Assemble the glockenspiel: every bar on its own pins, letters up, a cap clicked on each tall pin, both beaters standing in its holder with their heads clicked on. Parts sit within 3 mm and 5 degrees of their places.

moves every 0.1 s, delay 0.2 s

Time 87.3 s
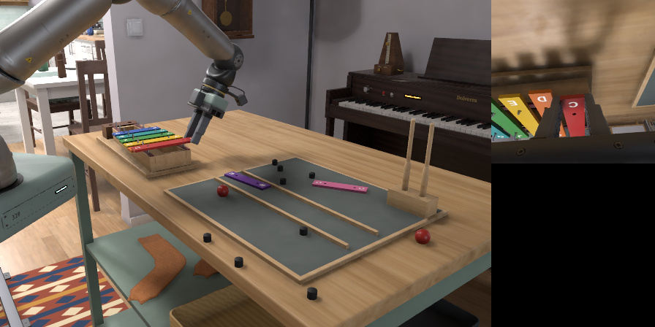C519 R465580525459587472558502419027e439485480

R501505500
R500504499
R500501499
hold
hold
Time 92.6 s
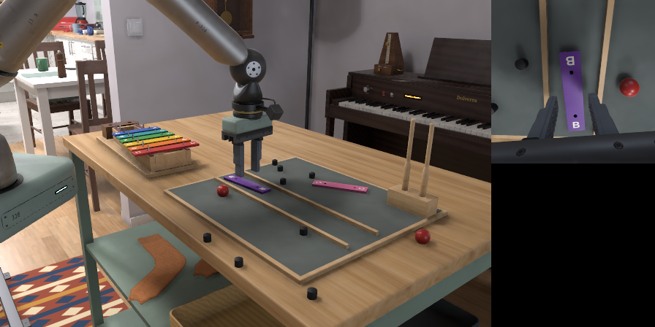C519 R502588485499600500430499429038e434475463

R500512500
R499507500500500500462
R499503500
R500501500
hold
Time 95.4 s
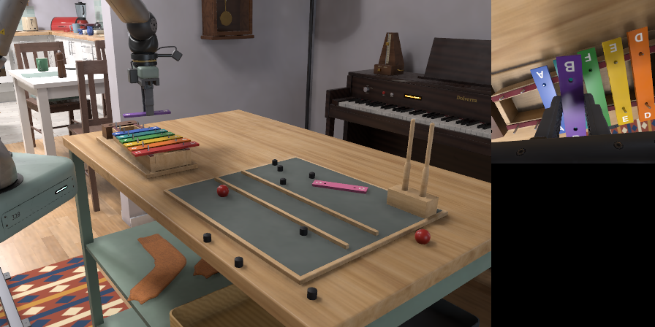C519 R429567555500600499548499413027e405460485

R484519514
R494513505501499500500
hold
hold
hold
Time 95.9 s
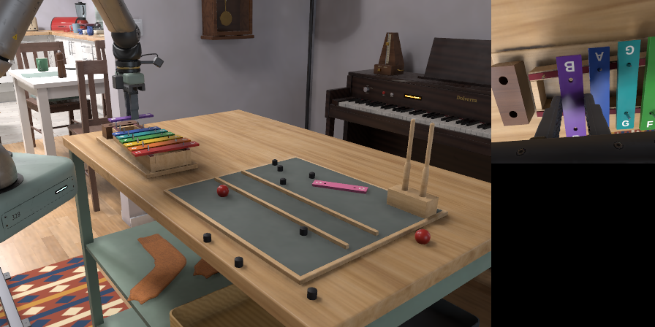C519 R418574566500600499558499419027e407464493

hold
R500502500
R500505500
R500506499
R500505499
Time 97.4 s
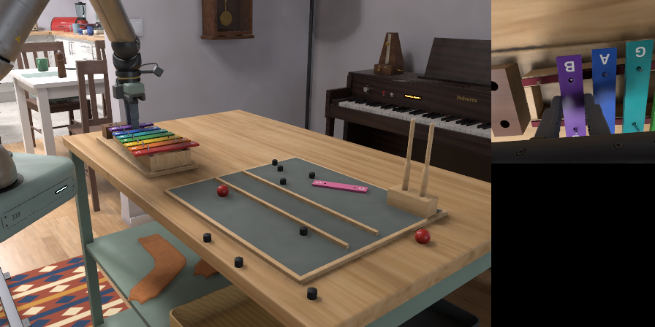C519 R418581566500600499558499419027e408466495

hold
R499501500499500500515
R499501500499500500503
hold
hold
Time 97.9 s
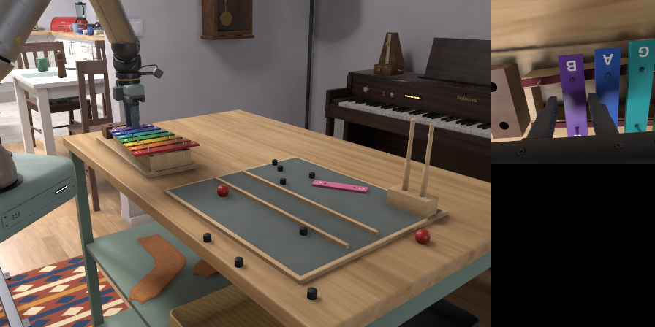C519 R417582566500600499558499419037e409467496

hold
R500495500
R501488500
R510484494500502500500
R523484485501504500508
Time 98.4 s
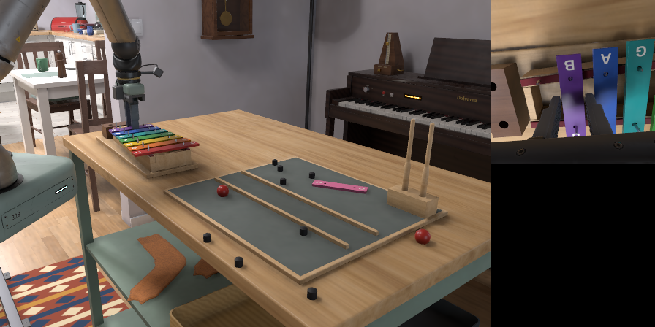C519 R418579566500600499558499419030e408466495

R537488477501505499500e506494477
R547495471501507498500
R552501468501509498500
R551503468501511498500
R551504469501512498500
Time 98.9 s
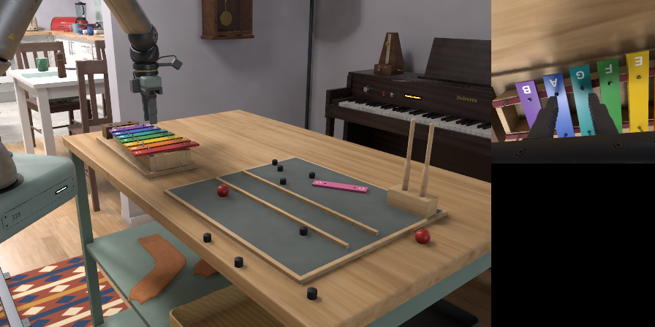C519 R439575553502600501548499412038e411463484

R551505468500512498500
R552504468500512497500
R554502470501513497500
R554504471501514497500
R554508470500514496500
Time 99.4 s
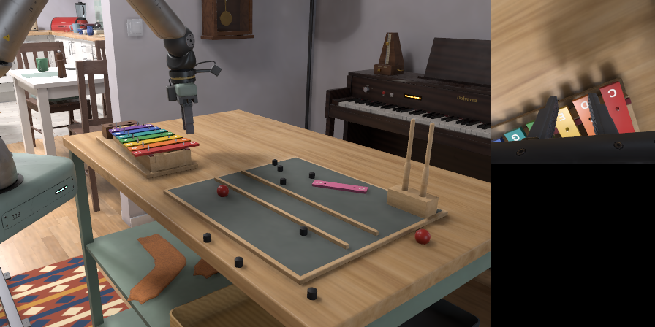C519 R468577536507600501526499403038e418465477

R553509468500514496500
R552508465500514497500
R551507464500514497500e521515488
R551505463500513496500
R552504463500513496500
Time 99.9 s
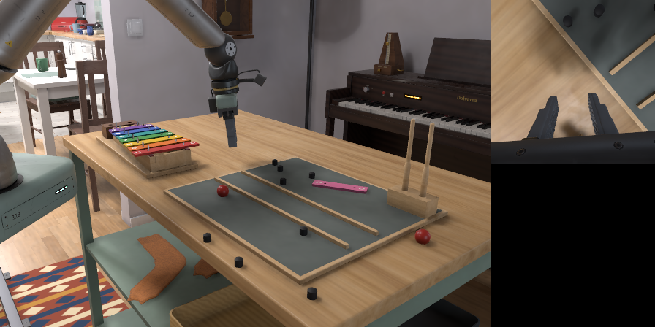C519 R498581518512599499499499400038e430473473

R553503466500513497500
R553503466499512497500
R551503465499511497500
R550503466499509497500
R551504468499508498500
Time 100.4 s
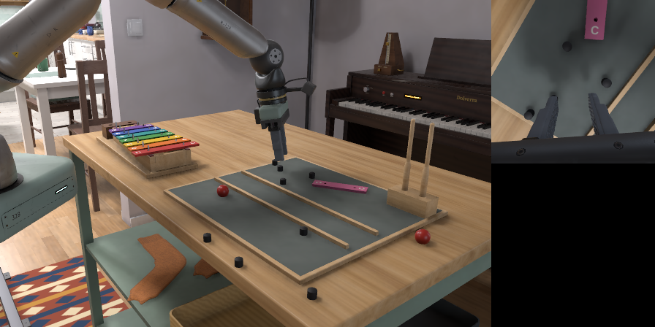C519 R527583498517598495475499403038e442486469

R544505474500507498500
R532505480500504498500
R518502488500502499500
R507501496
hold
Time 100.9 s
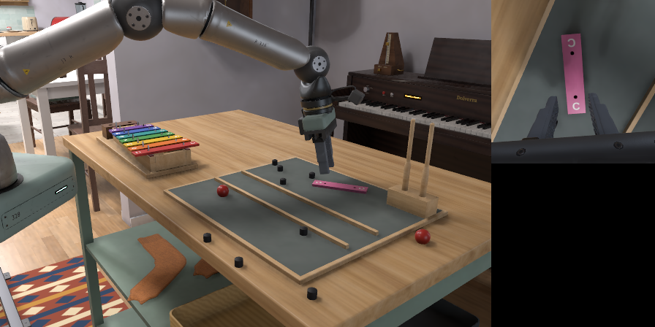C519 R548585485518598492465499406038e453503466

R500500500
hold
R501504500499500500500
R502511499
R502516498
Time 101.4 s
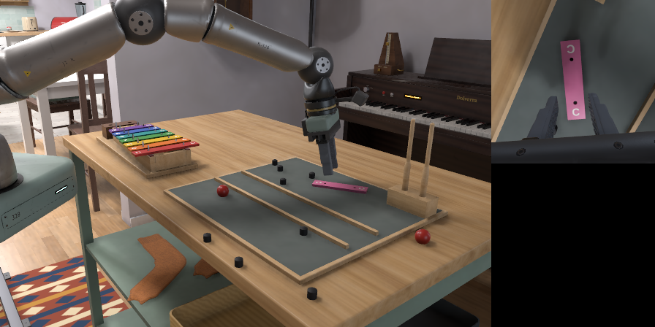C519 R548585485518598492465499406038e453504467

R502518498
R502514500
R502510501500500500462
R501504500
R500502500
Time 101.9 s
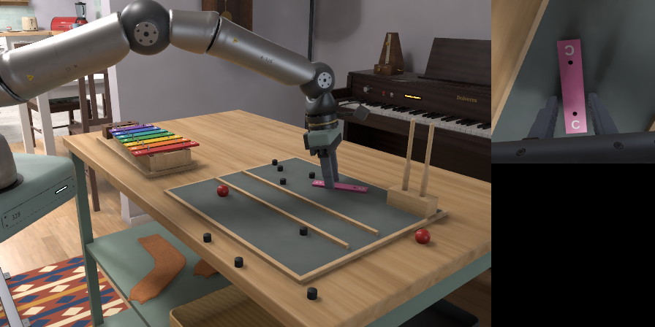C519 R550593484518598491465498407028e455508467

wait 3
R500495500
R499486501
R492474505500498500500
R481469511500496500500
R465473519500494500500e476455498
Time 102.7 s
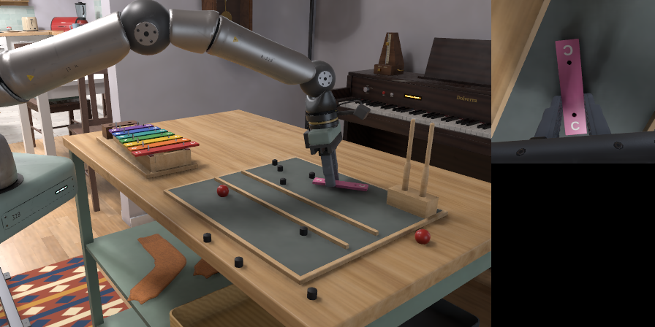C519 R549589485518598491465498406027e453504467

R452481527500493500500e470452500
R447488531500491500500e468456504
R445493534500490501500e470463507
R446495535500490501500e471469508
R446495536500489501500e472473508
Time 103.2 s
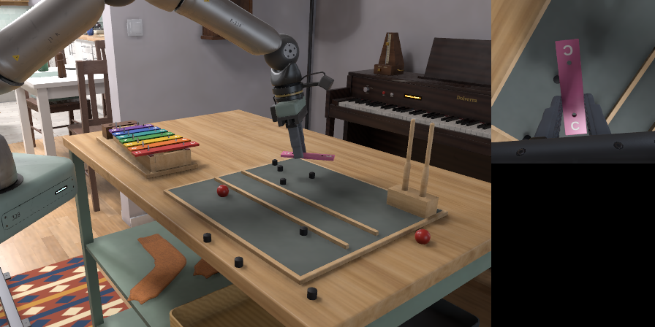C519 R526578498520598494479499402027e437480468

R445496536500488501500
R445497534500488500500
R446497532500487500500
R448496531500487501500
R449497532500487501500
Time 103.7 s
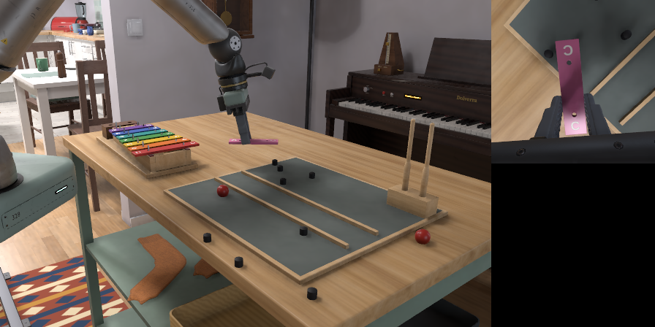C519 R495576517521598499501499400027e421466473

R448497534500487500500
R447497535500487500500
R446497535500487501500
R446497535500487501500
R446496535500488500500
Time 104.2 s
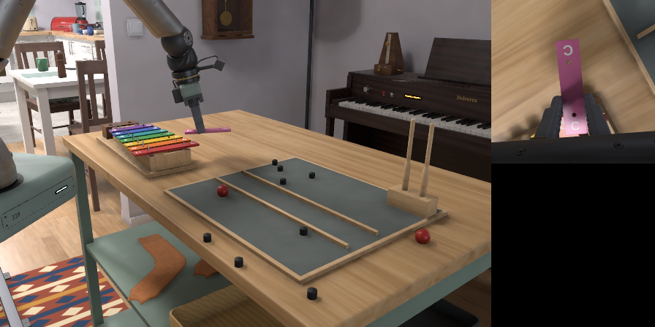C519 R465574535520598504526498404027e408460478

R448496535501489500500
R450497535500489501500
R449496534500490501500e490499511
R447494534500491500500e490500512
R446495533500492500500
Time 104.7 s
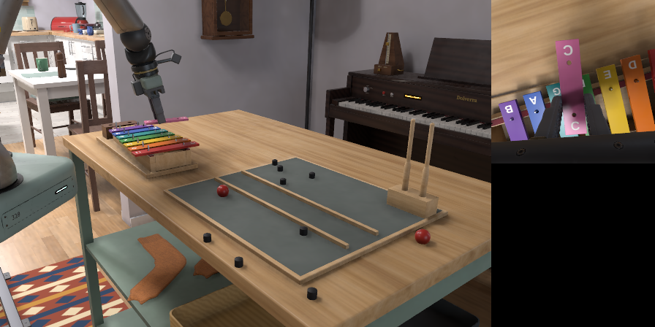C519 R436572554518598508547498412027e399458484

R450499532501493501500
R462506523500495500500
R476511514500498500500
R489508507
R497502502
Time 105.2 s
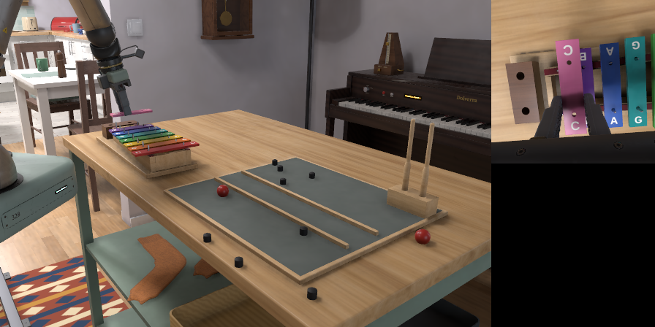C519 R410573570518598510558498418027e395459493

hold
hold
R509490498500506501500
R520482496499513502500
R536488493498522504500
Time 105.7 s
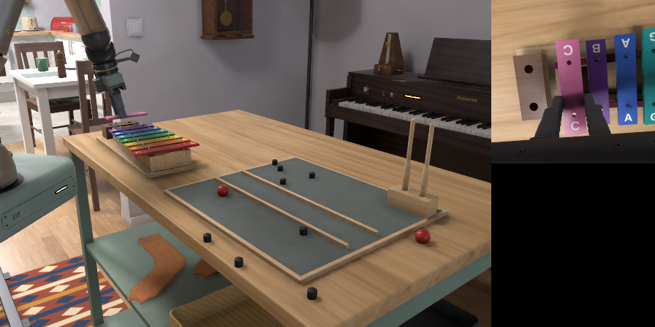C519 R410572571517598510555499416027e395459493

R548500492498531505500
R551507494499535506500
R548510496499536506500
R547513496500536505500
R548517496501535505500
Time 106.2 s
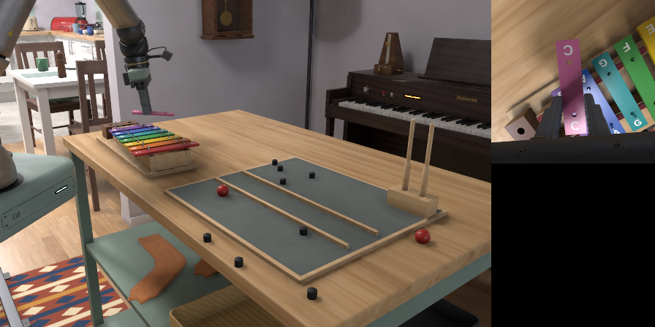C519 R434572567509600499500499400027e405464495

R549524496502534505500
R546530497503530505500
R532531497502520503500
R517527496501509500500
R506516498501503499500
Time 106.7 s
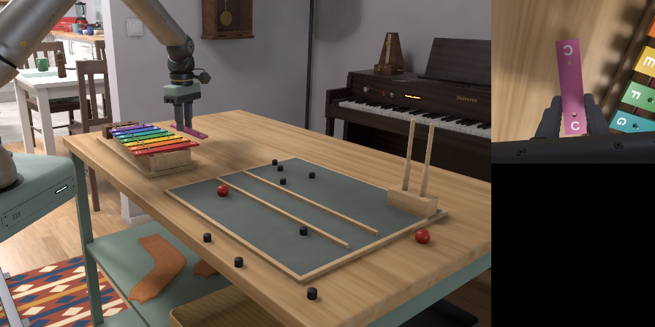C519 R458586566498600499445498416027e420477501

hold
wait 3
R500500500
R500501500
R501503500
R501504499
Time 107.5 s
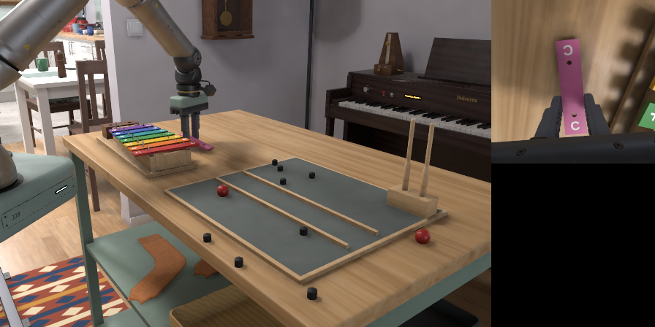C519 R460590565499600500443500418027e421479502

R501504499
R500504500
R500505501
hold
R500499500500500500500
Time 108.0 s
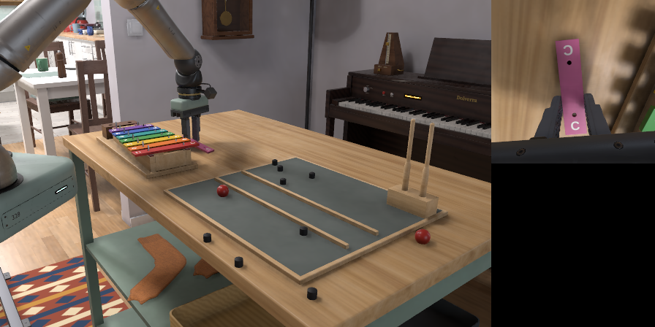C519 R460592565500600500443500418027e421480503

hold
hold
hold
R500500500
hold
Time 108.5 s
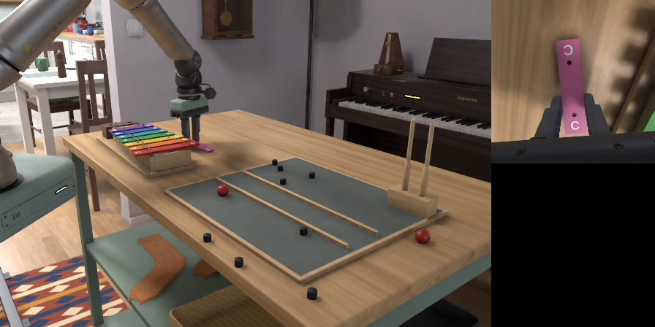C519 R460592565500600500443500418027e421480503

R500500500500500500517
hold
hold
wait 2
R500494500
R501487499500500501494
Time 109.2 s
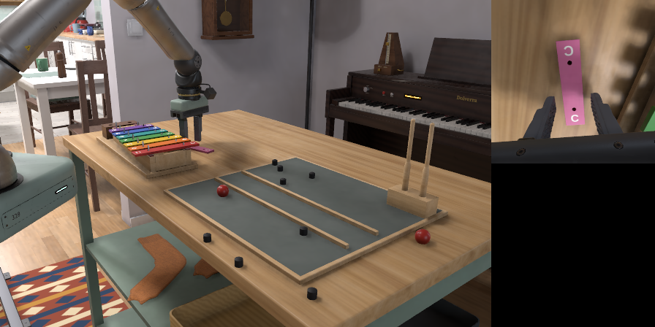C519 R460592565500600500443499418044e421480503

R507487495
R514492491
R511496493500500500500
R504498497
hold
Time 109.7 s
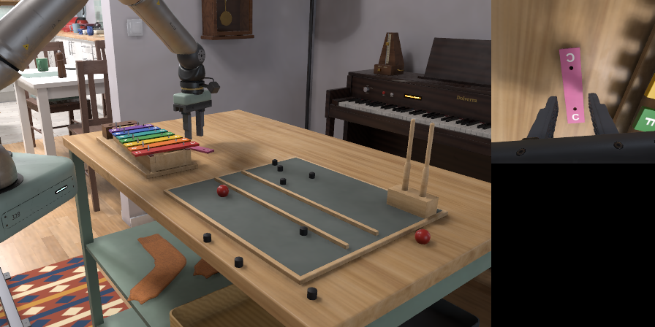C519 R464587562499600500443499418038e422478500

hold
hold
hold
R499509500
R497518500
R498520500
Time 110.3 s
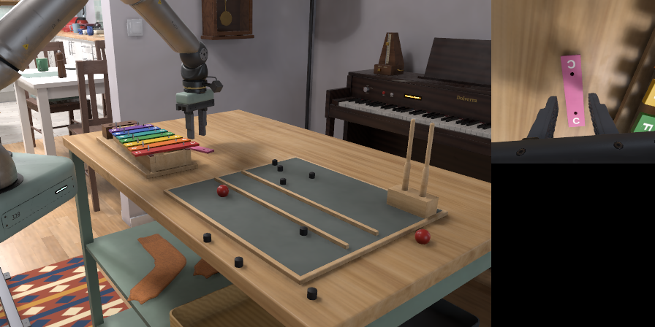C519 R464588562499600500443499418038e422479500

R499516501
R500511501
R500507500500500500462
hold
R500501500
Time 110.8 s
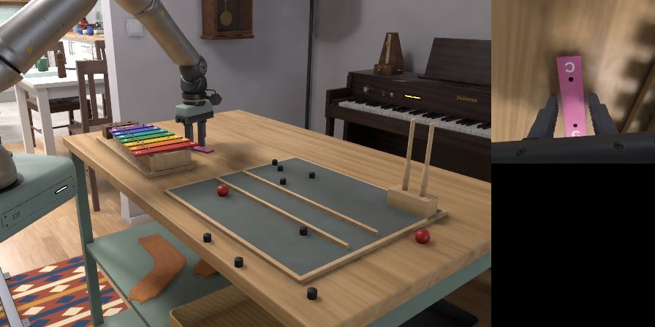C519 R463596562499600500443499418027e424482503

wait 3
R500494500
R500486500500499500500
R497472501500493499500
R491462503500484500500
R477461505500475500500
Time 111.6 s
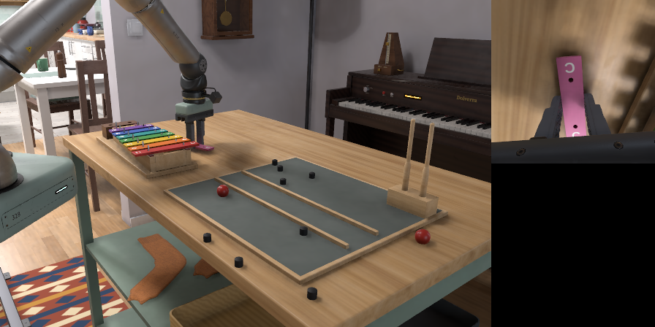C519 R463592562499600500445499417027e422479501

R464466507500468500500
R455476509499465500500
R453486510499465501500
R451492511500465501500
R448493511500466500500e489492497
